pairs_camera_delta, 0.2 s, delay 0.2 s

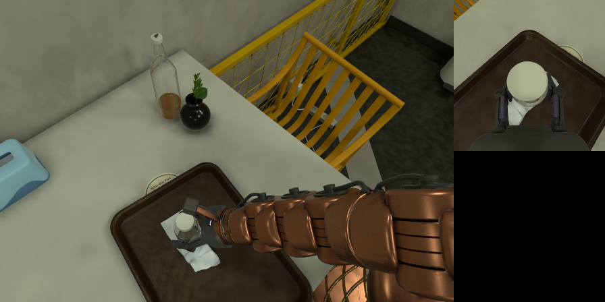R -96 172 647, -75 21 62, 18 -84 51, 52. Camera 718, 4 -51 -86

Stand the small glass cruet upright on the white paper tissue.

position x=+1 y=+6 z=+10 rotation rx=-0.1 ry=+0.0 rz=+0.0 grip=-8
